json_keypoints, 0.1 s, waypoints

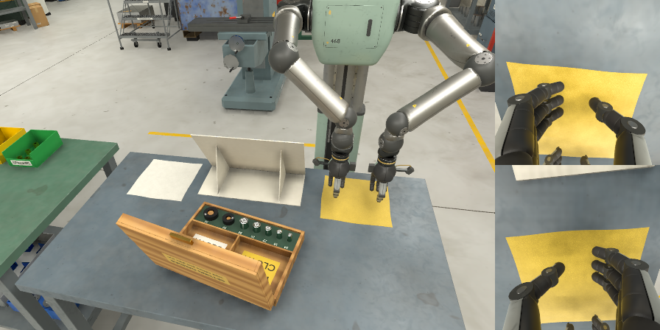R 478 4 41, 0 0 -100, -100 -1 0, 41, tips 0 -29 144, 23 31 146, 0 29 146, -23 30 147. L 478 160 44, 0 0 -100, 100 0 0, 38, tips 0 27 144, 23 -29 146, 0 -29 146, -23 -29 146. Base. Camera 1486 -34 919, -76 -23 -61, -24 97 -7
{"right": {"points": [477.6, 4.5, 161.5, 507.9, 4.4, 41.5, 447.3, 4.0, 41.5], "thumb": [0.0, -28.8, 144.2], "index": [23.0, 30.7, 146.3], "middle": [0.0, 29.5, 146.5], "ring": [-23.0, 29.6, 146.6]}, "left": {"points": [478.6, 159.3, 164.0, 507.6, 159.7, 43.9, 449.2, 159.5, 44.0], "thumb": [0.0, 27.0, 143.9], "index": [23.0, -28.8, 146.0], "middle": [0.0, -29.1, 146.2], "ring": [-23.0, -29.0, 146.0]}, "base": [0.0, 0.0, 0.000]}

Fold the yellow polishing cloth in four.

{"right": {"points": [477.2, 4.5, 149.1, 510.7, 4.5, 29.2, 444.7, 4.2, 29.0], "thumb": [0.0, -33.1, 144.7], "index": [23.0, 30.5, 146.3], "middle": [0.0, 30.8, 146.5], "ring": [-23.0, 30.9, 146.6]}, "left": {"points": [477.7, 160.0, 150.0, 511.2, 160.7, 30.1, 445.1, 159.7, 29.8], "thumb": [0.0, 32.9, 144.7], "index": [23.0, -31.0, 146.5], "middle": [0.0, -31.2, 146.6], "ring": [-23.0, -30.9, 146.4]}, "base": [-0.1, 0.1, 0.000]}
